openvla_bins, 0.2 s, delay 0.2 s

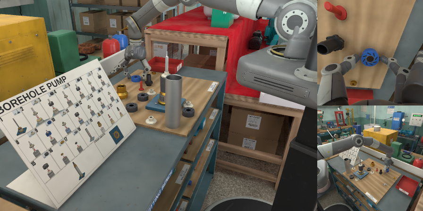R -124 -161 1395, -3 88 47, -96 -17 24, 59, tips 0 -43 176, 30 125 157, 0 40 178, -30 125 157. Base. Camera 546, 0 -88 -47

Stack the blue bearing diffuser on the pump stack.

128 128 128 128 127 128 72 128 131 128 128 128 128 128 125 128 128 128 128 128 128 128
